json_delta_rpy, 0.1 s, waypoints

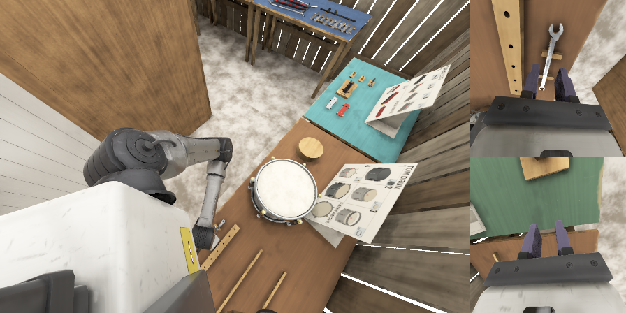R -151 -109 133, -28 -24 -93, -45 89 -9, 27. L 73 87 62, 0 0 -100, -49 87 0, 30. Base. Head 70 64. Camera 182 58 867, 15 41 -90, 94 -35 0

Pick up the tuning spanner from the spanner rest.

{"right": {"position": {"x": 0.3, "y": 0.4, "z": 0.5}, "rotation": {"roll": -0.5, "pitch": 0.2, "yaw": -0.2}}, "left": {"position": {"x": 0.0, "y": 0.0, "z": -4.0}, "rotation": {"roll": -0.2, "pitch": 0.4, "yaw": 0.2}}, "base": {"forward": 0.0, "left": 0.1, "turn_left": 0.0}, "head": {"pan": -0.3, "tilt": 0.0}}
